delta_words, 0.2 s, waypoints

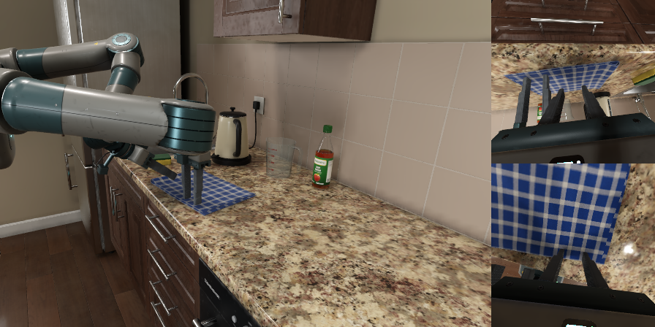R -151 435 940, 0 100 0, 70 0 -71, 46. L -240 377 998, 55 62 56, -71 0 70, 44. Camera 1373, 1 32 95, 100 -4 0

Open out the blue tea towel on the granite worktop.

R down 9 tipaway 0 L right 0
